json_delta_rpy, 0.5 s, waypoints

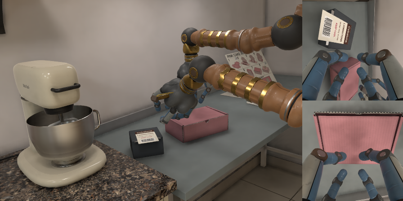R 694 28 998, 1 -1 -100, 88 48 1, 50, tips 0 -35 179, 35 0 179, 0 35 179, -35 0 179. L 616 280 1025, 74 -15 -65, 59 59 55, 38, tips 0 29 179, 29 0 179, 0 -28 179, -29 0 179. Base. Camera -85 955 1351, 73 -63 -27, -67 -74 -8

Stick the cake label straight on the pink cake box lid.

{"right": {"position": {"x": 6.4, "y": -4.1, "z": 2.7}, "grip": 0.24, "thumb": {"thumb_x": 0.0, "thumb_y": 1.2, "thumb_z": 0.0}, "index": {"index_x": -1.1, "index_y": 0.0, "index_z": 0.0}, "middle": {"middle_x": 0.0, "middle_y": -1.1, "middle_z": 0.0}, "ring": {"ring_x": 1.1, "ring_y": 0.0, "ring_z": 0.0}}, "left": {"position": {"x": -24.6, "y": 19.0, "z": -8.7}, "rotation": {"roll": -0.6, "pitch": -3.8, "yaw": 3.0}, "grip": 0.18, "thumb": {"thumb_x": 0.0, "thumb_y": 0.0, "thumb_z": 1.0}, "index": {"index_x": 0.0, "index_y": -1.0, "index_z": 0.0}, "middle": {"middle_x": 0.0, "middle_y": 1.0, "middle_z": 0.0}, "ring": {"ring_x": 1.1, "ring_y": 0.0, "ring_z": 0.0}}, "base": {"forward": 0.1, "left": 0.0, "turn_left": 0.0}}
